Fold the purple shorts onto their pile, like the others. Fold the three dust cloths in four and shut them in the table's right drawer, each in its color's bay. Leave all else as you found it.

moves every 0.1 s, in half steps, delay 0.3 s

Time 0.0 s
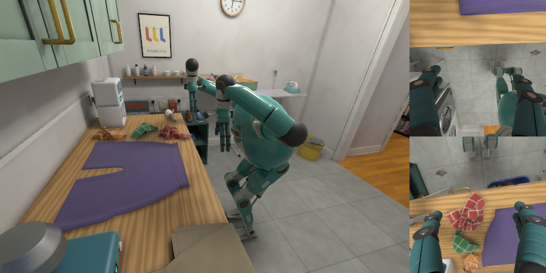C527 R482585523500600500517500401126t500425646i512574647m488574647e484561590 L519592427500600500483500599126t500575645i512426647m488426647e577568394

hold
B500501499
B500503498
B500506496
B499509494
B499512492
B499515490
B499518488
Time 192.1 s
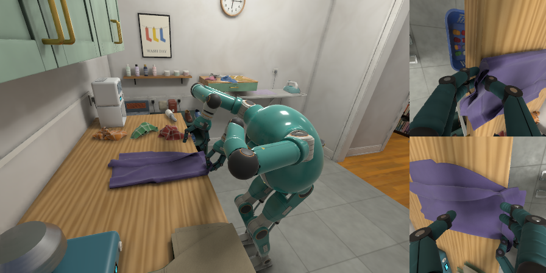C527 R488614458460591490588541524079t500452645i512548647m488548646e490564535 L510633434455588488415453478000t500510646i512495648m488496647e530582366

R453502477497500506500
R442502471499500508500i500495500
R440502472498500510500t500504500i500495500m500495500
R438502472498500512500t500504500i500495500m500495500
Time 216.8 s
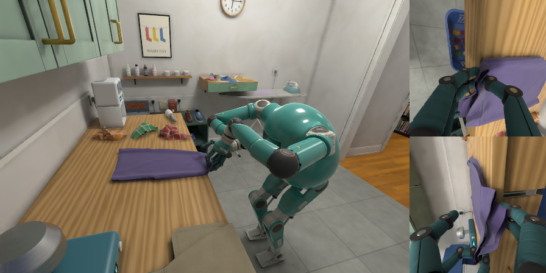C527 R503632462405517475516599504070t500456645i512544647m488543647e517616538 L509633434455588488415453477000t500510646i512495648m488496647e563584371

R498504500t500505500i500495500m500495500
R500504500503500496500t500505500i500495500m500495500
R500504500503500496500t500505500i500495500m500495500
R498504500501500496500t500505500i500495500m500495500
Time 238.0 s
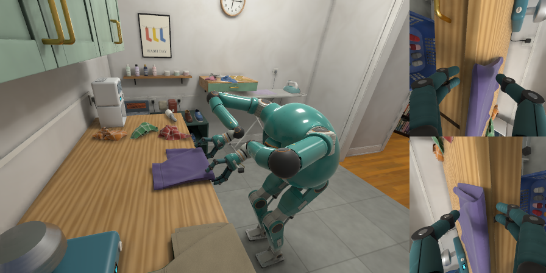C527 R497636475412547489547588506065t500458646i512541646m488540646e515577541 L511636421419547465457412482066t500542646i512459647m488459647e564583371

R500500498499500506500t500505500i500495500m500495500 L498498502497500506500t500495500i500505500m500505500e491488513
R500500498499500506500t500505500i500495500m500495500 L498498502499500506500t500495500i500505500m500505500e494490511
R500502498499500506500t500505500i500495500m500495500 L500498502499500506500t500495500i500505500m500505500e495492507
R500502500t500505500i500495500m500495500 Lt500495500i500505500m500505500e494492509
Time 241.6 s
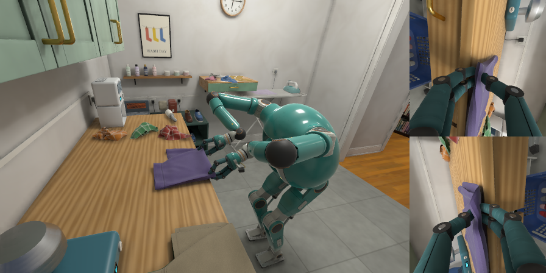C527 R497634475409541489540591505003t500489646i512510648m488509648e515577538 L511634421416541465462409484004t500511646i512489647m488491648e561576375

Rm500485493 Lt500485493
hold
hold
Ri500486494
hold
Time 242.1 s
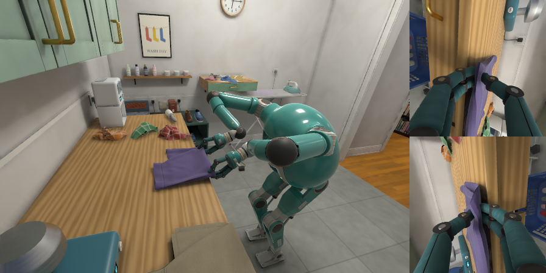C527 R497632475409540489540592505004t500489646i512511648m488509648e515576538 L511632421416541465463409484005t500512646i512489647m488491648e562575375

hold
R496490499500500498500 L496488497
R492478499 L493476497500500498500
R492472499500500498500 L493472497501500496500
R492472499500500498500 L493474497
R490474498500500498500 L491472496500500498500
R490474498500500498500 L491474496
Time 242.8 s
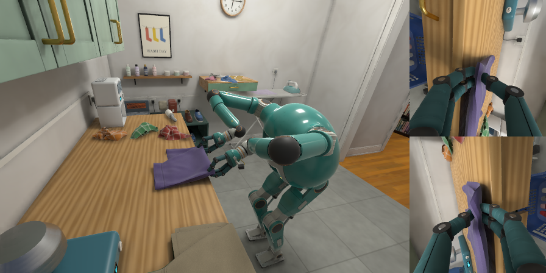C527 R496630474410541489541591505004t500489646i512511648m488509648e515575539 L510629421416542465462409484005t500512646i512489647m488491648e563573374

R490472498500500498500 L491474496500500498500t500483492i500513495m500516493
R492476499499500496500 L493476497t500485493i500512495m500515493e511478496
R496486499t500518492i500485494m500484493 L496484497t500482491i500514494m500517492
R498494502500500500500t500520489i500483492m500482491 Lt500479490i500516493m500519491
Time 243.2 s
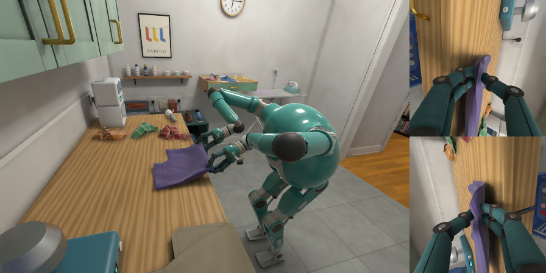C527 R494624474410543489542590506004t500489646i512511648m488509648e516570542 L508623420417543465460410484005t500512646i512489647m488491648e565569373

Rt500523488i500481491m500479490 Lt500477488i500518492m500521490
Rt500526486i500479490m500477489 Lt500474486i500520490m500523488
Rt500528484i500477489m500475487 L500500500t500472484i500522489m500525487
Rt500530481i500475487m500473485 Lt500471483i500523489m500526486
Rt500530482
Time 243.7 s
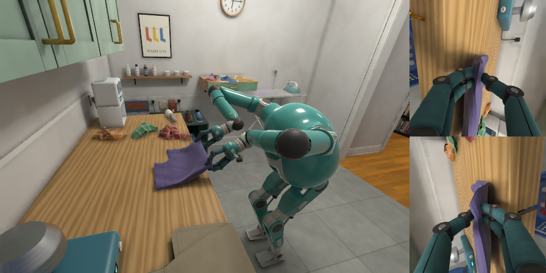C527 R493621474411544489544590505003t500489646i512510647m488509648e517568544 L507621420417544465460410484004t500512646i512490647m488491648e567566372

hold
Li500522489
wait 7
R500500500
hold
hold
hold
R496490499500500498500 L494488499502500498500
R490478498 L490476498503500496500
R484466497500498498500 L487466495
R482462497501498496500t500525486i500479490m500478489 L485464495501502496500t500476487i500518491m500522489
R480456496501498494500 L480458496503502494500t500481491i500514494m500518492
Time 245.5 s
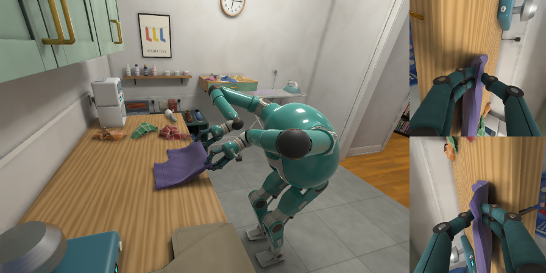C527 R492620473411545489544589505003t500489646i512510647m488509648e517567544 L506619420417545465459411483004t500511646i512490647m488491648e567566372

R479450494t500528484i500477489m500475487 L478452496503502494500t500478489i500516493m500520490e521470496
R479446494501498496500t500530482i500475487m500473486 L476446496501502496500t500476487i500518491m500522489
R477442494499498494500t500525486i500479490m500478489e515470515 L474444495501502494500t500473485i500521490m500524487
R473438493500498492500t500520490i500484493m500482492e517466517 L471440492503502494500t500476487i500518491m500522489
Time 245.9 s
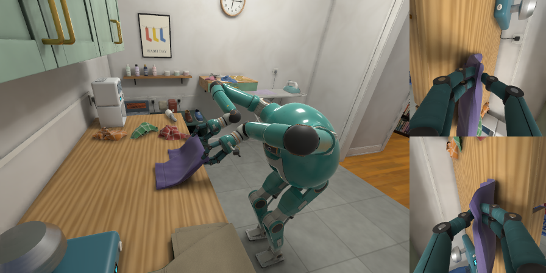C527 R488611473413547489547588507003t500489646i512510647m488509648e519563548 L502611419419548467456412482004t500512646i512490647m488491648e571562370

R471434492501498494500t500523488i500481491m500480490 L469436492503504494500t500473485i500520490m500524487
R471434492501498496500t500525486i500479490m500477488 L469436492503502494500t500471483i500522489m500526486
R469434492501498496500t500528484i500477489m500475487 L469436492
R467434492t500530482i500475488m500473486 L469434492500502498500e509478508
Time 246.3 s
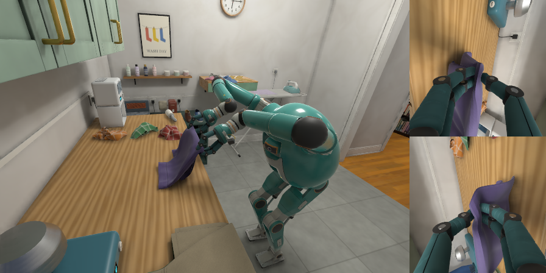C527 R483598471415552488551586508004t500489646i512510647m488509648e523556551 L496598418420552469452415481004t500511646i512490647m488491648e575556370

R469434492500500498500 L469434490e508476510
R471436492i500475487 L471434490
R469436492500498498500 L471436492502500498500
R471442492 L471440494
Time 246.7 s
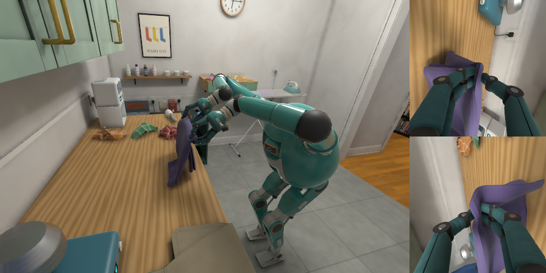C527 R476584469417554487553584509003t500489646i512510648m488509648e525552552 L489584416422555470449416481004t500511646i512490647m488491648e577551371

R473444493498500498500 L473442493500502500500
R475448493 L477448492500502500500
R477450494500498500500e509480483 L477452494
R479456494 L479458494500500498500
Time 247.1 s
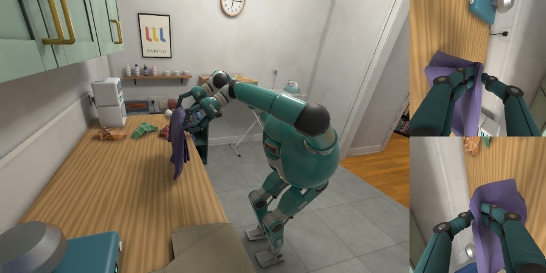C527 R469570467418556487555583510003t500489646i512510648m488509648e526548549 L483570414422556471447417480004t500511646i512490647m488491648e577547374

R480462496500500500500 L481462494
R484468497500500498500 L483468495
R486474497 L487474495
R492484499 L494484499
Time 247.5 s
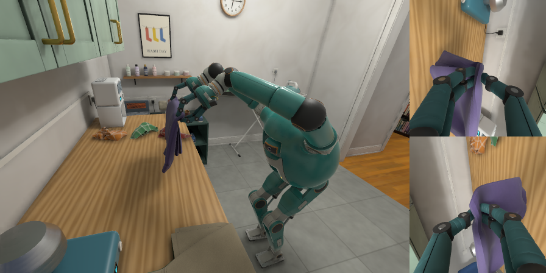C527 R464560466419557486556582510003t500489646i512510648m488509648e528545545 L478560413423557472446418480004t500511646i512490647m488491648e575545378

hold
hold
hold
hold
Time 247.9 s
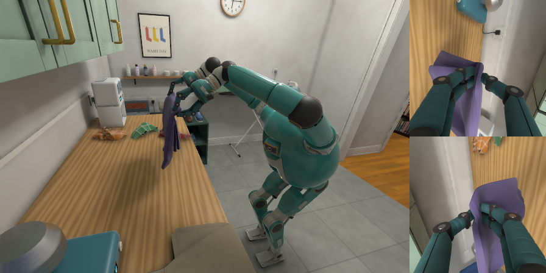C527 R462556465419557486557582510003t500489646i512510648m488509648e528543542 L476556412423557472446418480004t500511646i512490647m488491648e574544380

hold
hold
hold
hold
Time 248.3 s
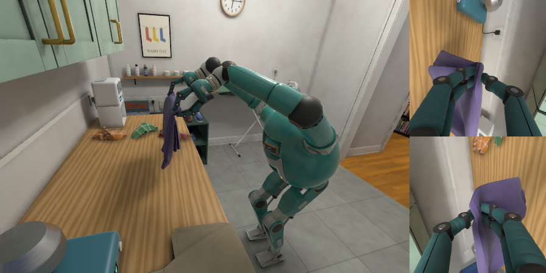C527 R462556465419557486556582510003t500489646i512510648m488509648e528543542 L476556412423557472446418480004t500511646i512490647m488491648e574544380

hold
hold
B500503501
B501507502
B501510503
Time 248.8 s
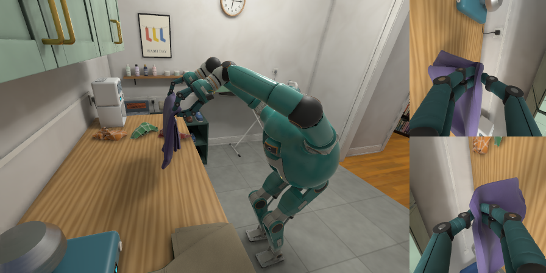C527 R462556465419557486556582510003t500489646i512510648m488509648e528543542 L476556412423557472446418480004t500511646i512490647m488491648e574544380

B501513504
B501517505
B502520506
B502523506
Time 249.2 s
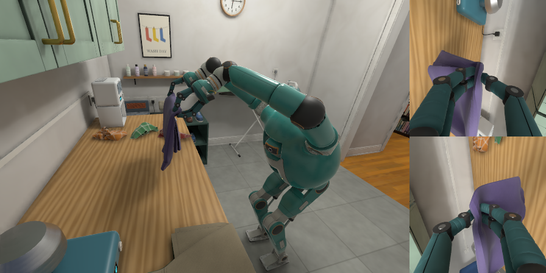C527 R462556462419557486556582510003t500489646i512510648m488509648e529543539 L476556409423557471447418480004t500511646i512490647m488491648e575544378

B502525507
B502528508
B503530509
B503532510
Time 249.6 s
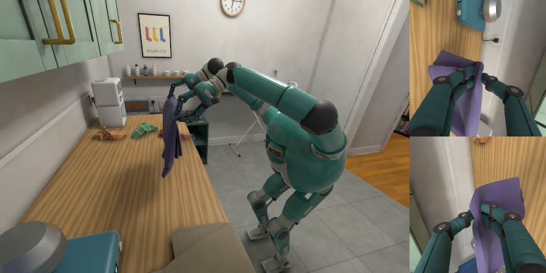C527 R464556451419557484556582511003t500489646i512510648m488509648e529543529 L479556398424557470447418479004t500511646i512490647m488491648e578544368

B503534510
B503535510
B503537511
B502538511
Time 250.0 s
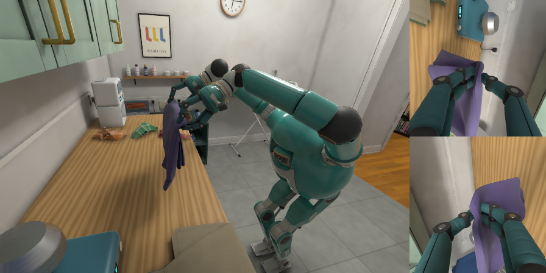C527 R467556433420557482556582513003t500489646i512510648m488509648e530543513 L484556381424557468447418478004t500511646i512490647m488491648e584544354

B503538511
B503538511
B503538512
L500500500 B503538511
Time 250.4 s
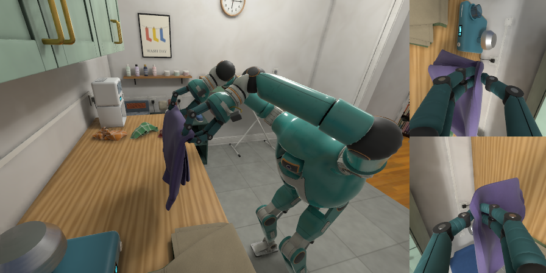C527 R472556412421557480555582515003t500489646i512510648m488509648e533543494 L491556360426557465448418476004t500511646i512490647m488491648e591544336

B503537511
B503536511
B503535511
B503534510
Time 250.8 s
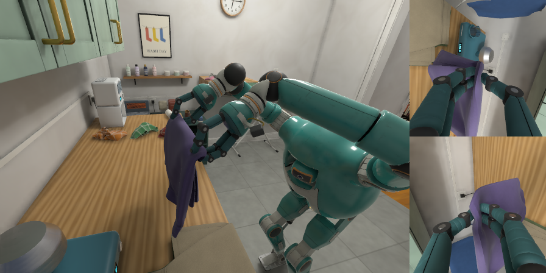C527 R479556387421557477555582517003t500489646i512510648m488509648e536543469 L499556336427557463449418474004t500511646i512490647m488491648e602544314

B502532509
B502529508
B502526508
B502524507
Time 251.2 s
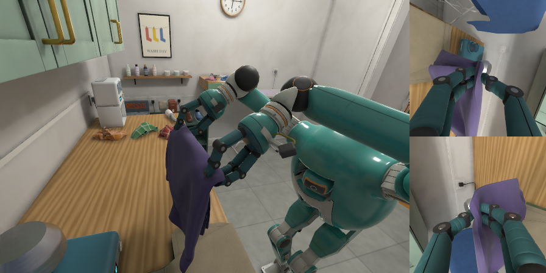C527 R484556369422557474554582518003t500489646i512510648m488509648e539543455 L506556318428557461450418472004t500511646i512490647m488491648e608544302

B502521506
B502518505
B501515505
B501512504
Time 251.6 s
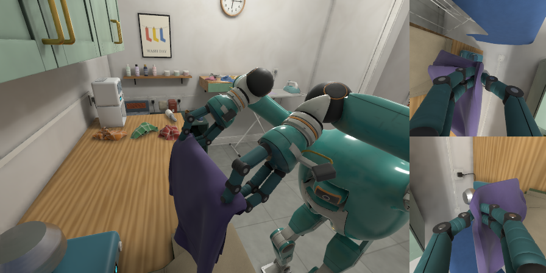C527 R489556354423557473554582520003t500489646i512510648m488509648e542543441 L512556304429557459451418471004t500511646i512490647m488491648e615544290

B501508502
B501505501
hold
hold
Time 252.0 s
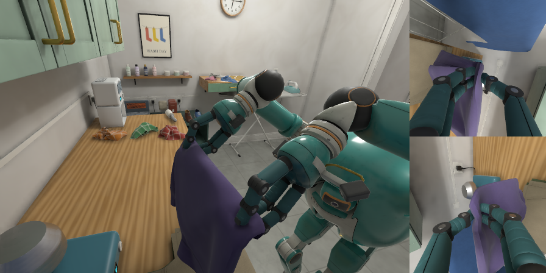C527 R493556345423557471553582521003t500489646i512510648m488509648e544543433 L516556295430557458451418471004t500511646i512490647m488491648e619544283

hold
hold
hold
hold
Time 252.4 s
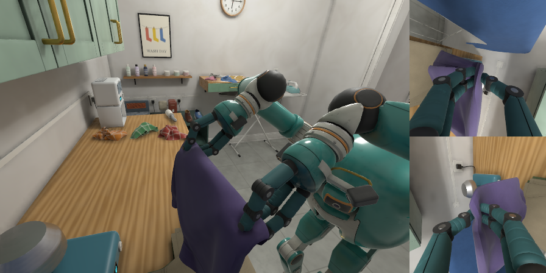C527 R493556344423557471553582521003t500489646i512510648m488509648e544543432 L517556294430557458451418470004t500511646i512490647m488491648e619544281

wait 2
R491500496500504500500 L487500493500502500500
R480502490500508500500 L474500489500504500500
R472504487500510502500 L468502486500506500500
R470504486500510502500 L468500486500506502500
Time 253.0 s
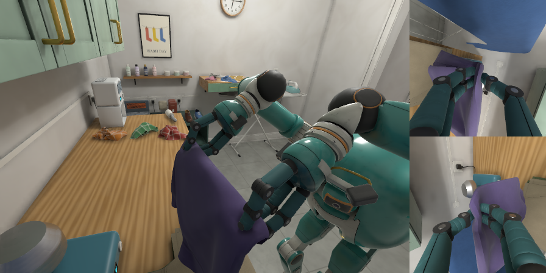C527 R493555344423557472553582520003t500489646i512510648m488509648e544543432 L516556294430557458451418471004t500511646i512490647m488491648e619544281

R470504486500510502500 L468500486500506502500
R470504486500512502500 L466500485500508502500
R470508486498512502500 L464504485500508502500
R468510486498512502500 L462504485500508502500
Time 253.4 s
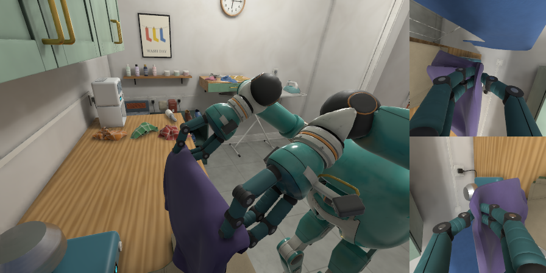C527 R487556341421557477554582516003t500489646i512510648m488509648e544544426 L509556291428557461450418473004t500511646i512490647m488491648e616546282

R466510487500512502500 L462504485500508500500
R466512487500510502500 L462506487500508502500
R463520489500506502500 L460506486500510502500
R461528491 L460510486500510502500
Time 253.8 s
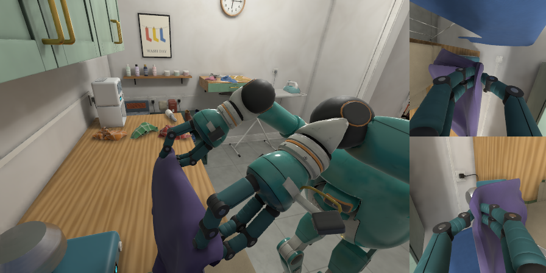C527 R479558338419556484555583511003t500489646i512510648m488509648e545546417 L501557287425557465449418476004t500511646i512490647m488491648e612548284

R463534491500500502500 L458514488
R469538492 L456520487498502502500
R482540497500500502500 L456530487498502502500
R496542501e489512514 L459540488499502504500
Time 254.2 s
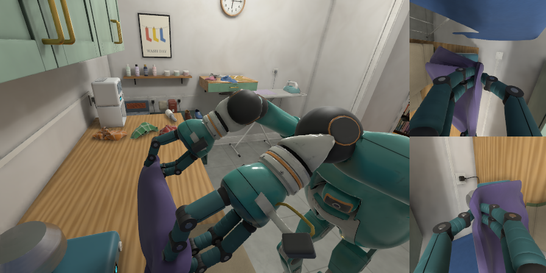C527 R470565335418555487555583509003t500489646i512510648m488509648e545552410 L491560284423556470448417479004t500511646i512490647m488491648e605553289

R509546504498500502500e487506524 L473546493
R521548506500500502500 L490548498
R529550508500500502500 L508550501500500502500
R533548508 L522552504499500504500
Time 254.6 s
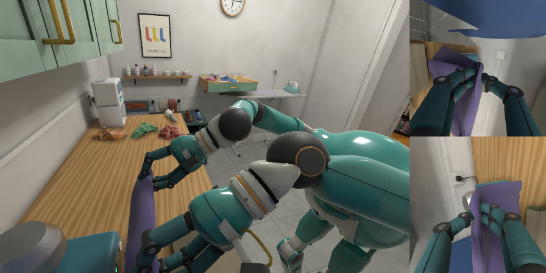C527 R468573335417554487554584509003t500489646i512510648m488509648e543555410 L482567282422555470448417481004t500511646i512490647m488491648e600557292

R535548509500500502500 L531556506e531506455
R535546509 L537556509
R535544509500500502500 L539552511500500502500
R535542509500500502500 L539552509
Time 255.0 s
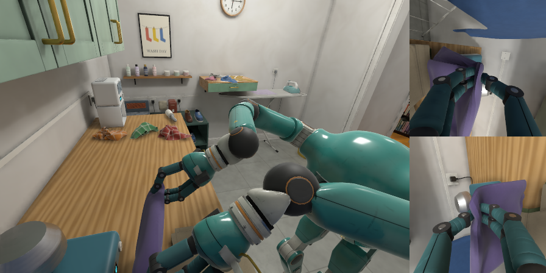C527 R474584336416553487552585508003t500489646i512510647m488509648e540557416 L485578282421553470450415481004t500511646i512490647m488491648e602561286

R537542511500500502500 L539548509500500502500
R541540512499500504500 L541546512499500504500
R542538512 L542542512
R543538510500500502500 L542542512500500502500
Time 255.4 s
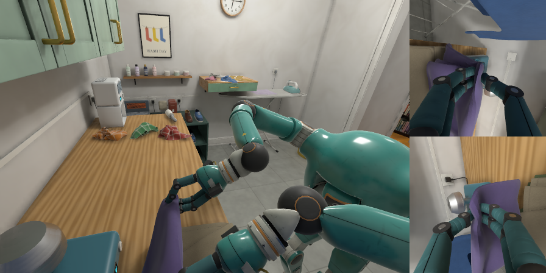C527 R482593338415551487550586508003t500489646i512510647m488509648e538559420 L493590285420552470451415481004t500511646i512490647m488491648e609563277

R542536512500502502500 L542540512497500504500
R542536514500502502500e500502500 L543540510e525510478
R541534512499500504500 L545538511500500502500e526508481
R539532509 L545538511499500504500e524510482
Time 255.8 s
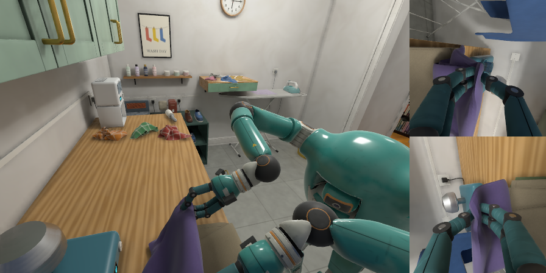C527 R492602341414549486548587508003t500489646i512510647m488509648e536561422 L503599287419549469454413482004t500511646i512490647m488491648e615567271

R537534511502500502500 L541538510
R537532509499500504500 L539536509500500502500
R537534509 L539538511500500502500
R535532509500500502500 L539534509497500504500
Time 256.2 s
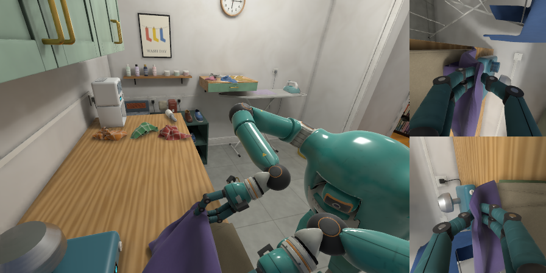C527 R501610344412546486546589507003t500489646i512510647m488509648e536563422 L513609290417547469456412483004t500511646i512490647m488491648e622570266

R533528508501502504500 L537532509497500504500
R533526508 L535530509
R533524508500500502500 L535526509500500502500
R531522510500500502500 L535524511499500504500
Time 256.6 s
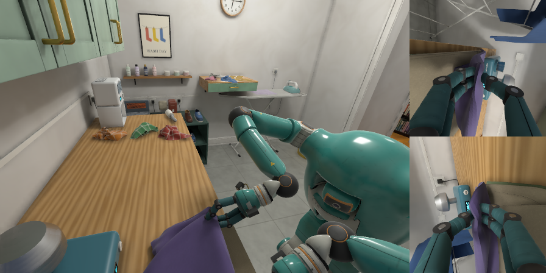C527 R508617345412544486544590507003t500489646i512510647m488509648e535565420 L521616292416545468458411484004t500511646i512490647m488491648e625573263

R529520508500500502500 L533522510e511506494
R529516508500500502500 L531520508500500502500
R529514508500500502500 L529516508
R527514507500500502500 L529516508498500502500
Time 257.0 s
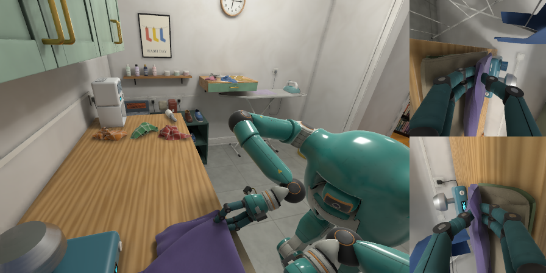C527 R515622347411543486542590507003t500489646i512510647m488509648e535568417 L529621294415543468460410485004t500511646i512490647m488491648e628577261

R525512507500500502500e508500481 L527512507
R521510506e510492481 L525512507i500522489
R512504502e506492491 L516510503500500500500
R504502501
